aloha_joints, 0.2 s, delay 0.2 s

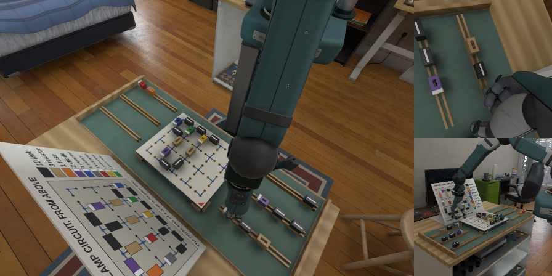R joints -8 55 85 40 -7, 572 84 100, -58 -15 -80, 77 20 -60, 15, tips 15 43 123, 23 71 100, 5 74 105. Torso joints 716. Base. Camera 785 68 599, -53 -20 -83, -43 90 5
[-0.141, 0.959, 1.487, 0.699, -0.118, 0.15, 0.015, 0.043, 0.123, 0.023, 0.071, 0.100, 0.005, 0.074, 0.105, 0.716, 0.000, 0.000, 0.000]

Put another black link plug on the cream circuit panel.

[-0.174, 1.023, 1.354, 0.761, 0.166, 0.16, 0.015, 0.042, 0.123, 0.023, 0.071, 0.100, 0.005, 0.073, 0.105, 0.716, 0.000, 0.000, 0.000]
